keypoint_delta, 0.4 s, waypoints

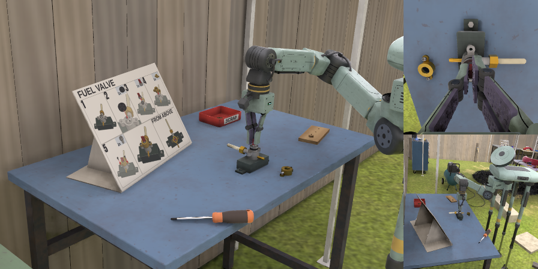R 180 536 1409, 0 100 0, -75 0 66, 4. Base. Camera 631, 1 35 94, 100 -3 0

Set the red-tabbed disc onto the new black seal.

R500502500497501503503501497 B500500500
